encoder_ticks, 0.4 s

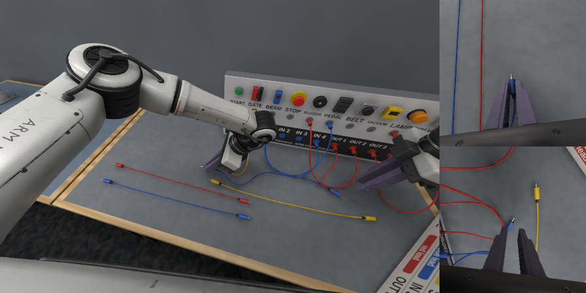R joints 118 81 -123 112 -81 77 -44, 394 -377 99, 5 16 -99, -95 30 0, 20. L joints 96 -5 -118 78 -87 95 -17, 447 76 39, 7 54 -84, 99 -14 -1, 12. Torso joints 380. Base. Head 6 49. Camera 147 8 505, 65 7 -76, 10 -99 0
3394,2970,650,3317,1124,2928,1543,20,3138,1993,702,2939,1053,3128,1851,12,380,0,0,2048,2114,2611

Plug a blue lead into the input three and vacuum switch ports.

3361,2997,638,3319,1108,2869,1578,20,3138,1993,702,2939,1053,3128,1851,0,380,0,0,2048,2114,2611
